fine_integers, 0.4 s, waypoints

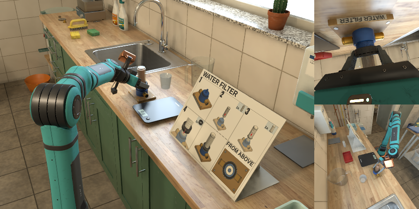R 611 471 66, 81 14 -57, -17 99 0, 58. Base. Camera -93 -766 771, 47 73 -50, 84 -54 0
61094,47111,6566,-1824,21733,975,5818,0,0,0

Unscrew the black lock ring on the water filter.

61030,47110,6614,-4847,21376,2535,4822,-4,3,2
